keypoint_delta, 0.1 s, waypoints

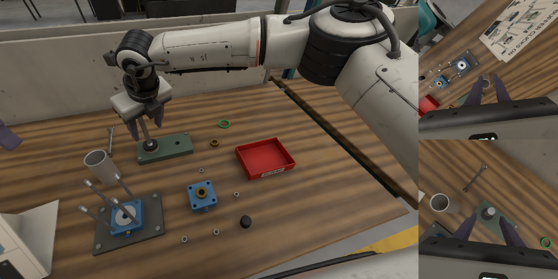R -187 365 371, -25 94 24, 68 0 73, 68. L -360 220 199, 0 100 0, -98 0 18, 30. Base. Camera 494, 0 74 67, 100 0 0

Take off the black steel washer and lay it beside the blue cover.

R489546512498498502498499501 L500499500501501501501501501 B500500500
